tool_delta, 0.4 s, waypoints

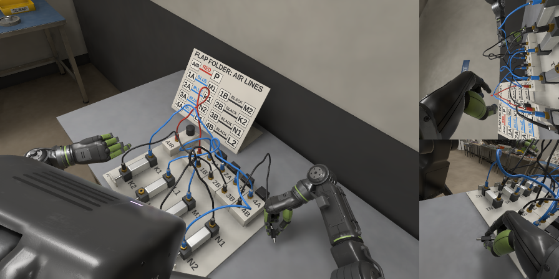R 238 773 374, -8 88 -47, -99 0 17, 1, tips 11 35 124, 17 55 126, 6 45 63, -10 42 56, -22 41 51. L -237 620 566, 56 35 75, -80 47 38, 17, tips 15 -24 125, 15 -70 125, 7 -44 74, -10 -40 66, -21 -39 59. Base. Camera 826, 4 71 70, 100 -6 0

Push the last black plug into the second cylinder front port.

R522495488501500499499t508531486i505468483m500500501r500500500l501499501 L500500500500500500501t500500500i500500500r500500500l500500500 B500500500
